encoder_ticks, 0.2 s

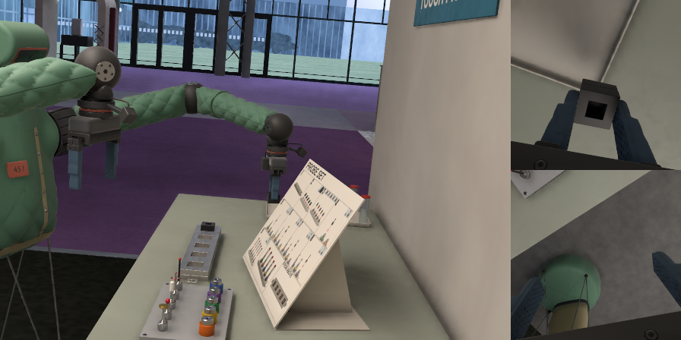R joints 116 69 -90 120 -70 105 -127, 599 -372 1095, 0 0 -100, 0 -100 0, 110. L joints 121 68 -120 108 100 -85 64, 709 463 923, 1 1 -100, 46 -89 0, 35. Torso joints 513. Base. Camera 1301 -1465 1375, -32 93 -19, 94 34 8
3363,2834,1020,3408,1248,3247,604,110,3428,2820,680,3280,3182,1079,2778,35,513,0,0,2048

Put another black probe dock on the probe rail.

3363,2834,1020,3409,1248,3246,604,110,3432,2785,684,3317,3197,1090,2833,25,513,0,0,2048
